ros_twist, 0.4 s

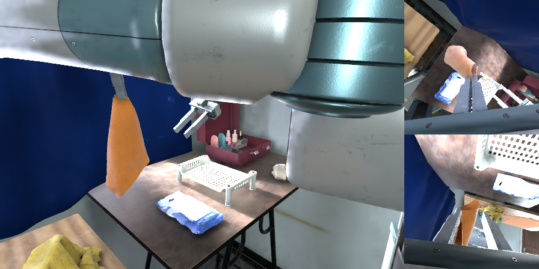R 584 -297 218, 29 77 -57, -96 26 -13, 50. L 646 -69 378, 8 -29 -95, 51 -81 29, 3. Base. Camera 70 454 461, 47 -84 -27, -87 -49 1

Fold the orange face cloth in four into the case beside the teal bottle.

right_twist: {linear: {x: 0.000, y: 0.000, z: 0.000}, angular: {x: 0.00, y: 0.00, z: 0.00}}
right_gripper: {position: 0.050}
left_twist: {linear: {x: 0.003, y: 0.009, z: -0.008}, angular: {x: 0.18, y: -0.08, z: -0.48}}
left_gripper: {position: 0.000}
cmd_vel: {linear: {x: 0.000, y: 0.000}, angular: {z: 0.000}}
